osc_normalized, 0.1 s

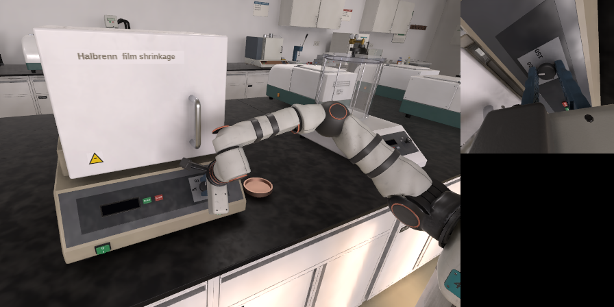R 411 -569 149, 0 -77 -64, 19 63 -76, 31. Camera 674 40 559, -44 -79 -43, -88 47 5

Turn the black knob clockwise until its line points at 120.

[-0.004, 0.000, -0.001, -0.001, -0.054, -0.028, 1.00]
